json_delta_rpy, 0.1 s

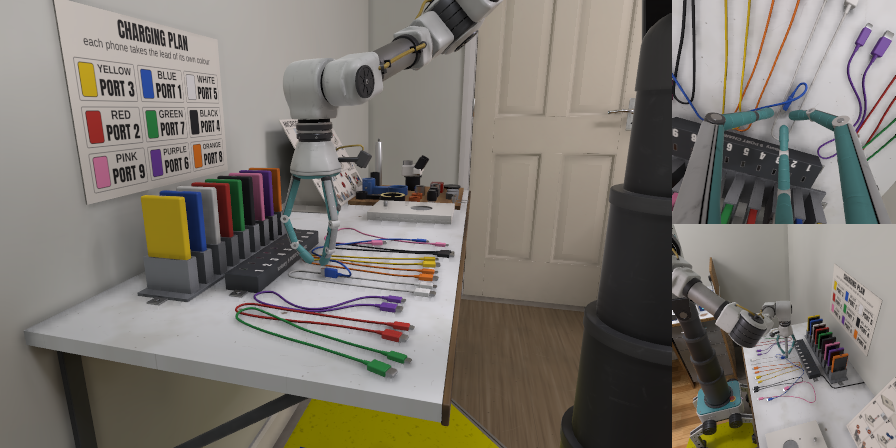R 471 -131 37, 0 -1 -100, 20 98 -1, 24, tips 0 -25 200, 13 8 199, -13 7 200. Base. Camera 214 562 286, 30 -92 -25, -95 -30 -2

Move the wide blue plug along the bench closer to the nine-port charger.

{"arm": {"position": {"x": -1.1, "y": 0.4, "z": -4.4}, "rotation": {"roll": 0.2, "pitch": 0.0, "yaw": 0.0}, "grip": 0.13}}
